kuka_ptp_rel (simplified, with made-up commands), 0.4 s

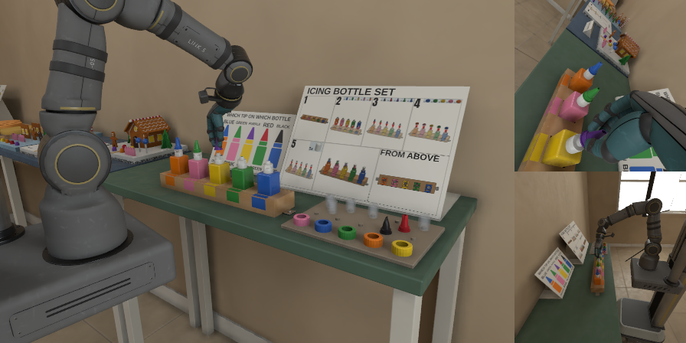R joints 9 7 10 111 41 59 -96, 425 111 143, 0 0 -100, 23 97 0, 8, tips 13 29 104, 20 48 105, 5 50 105. Torso joints 509. Base. Camera -98 -661 329, 62 74 -28, 76 -65 -4

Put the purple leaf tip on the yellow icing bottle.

PTP_REL {A1 0.08, A2 0.87, A3 0.02, A4 1.12, A5 0.63, A6 -1.49, A7 -1.54}
GRIP(0.0)
